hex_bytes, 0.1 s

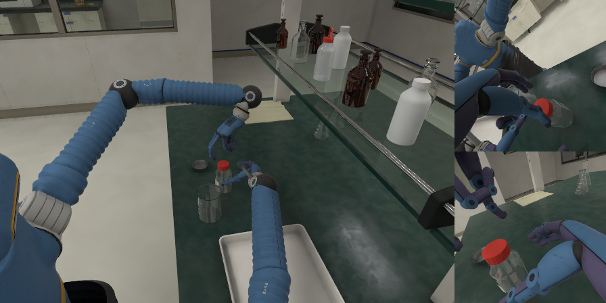R 24 752 940, -69 53 49, 57 0 82, 116, tips 15 -27 139, 23 111 142, 6 111 142, -11 112 137. L -4 665 985, 0 100 0, 82 0 57, 73, tips 20 -17 145, 23 -105 142, 6 -105 142, -9 -23 72. Camera 846, 0 56 83, 100 0 0

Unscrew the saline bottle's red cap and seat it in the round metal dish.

7E57CC84C80080080000080180D80D8007F48008007F48008007F48007BD7FA8268008008005FE800800800800800800800800800800800800
